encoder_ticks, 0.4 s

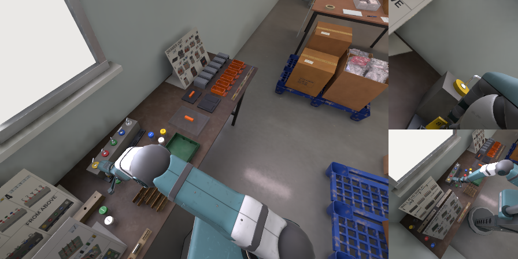R joints -74 71 79 -22 0, 241 681 68, 7 25 -97, 27 93 26, 0, tips 15 39 125, 17 52 126, 6 44 67. Torso joints 768. Base. Camera 10 189 910, 56 12 -82, 21 -98 0
1208,2853,2952,1797,2050,0,15,39,125,17,52,126,6,44,67,768,0,0,2048

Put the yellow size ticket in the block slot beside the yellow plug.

1210,2884,2918,1803,2057,0,16,45,122,18,46,124,6,44,67,768,0,0,2048
